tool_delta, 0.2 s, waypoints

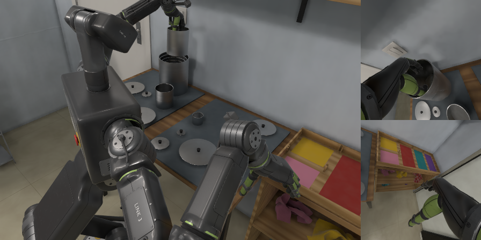R 227 541 457, 0 100 0, 98 0 18, 96, tips 15 -12 123, 21 106 124, 4 106 125, -13 107 122, -28 104 102. L -5 455 1352, 0 100 0, -42 0 -91, 46, tips 16 -25 123, 24 -90 126, 6 -82 126, -10 -40 66, -22 -39 60. Base. Camera 1611, 1 59 81, 100 -2 0

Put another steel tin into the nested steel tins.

R500500500 L462470517501500500549t502532497i500500500m497465494r500500500l500500499 B500500500
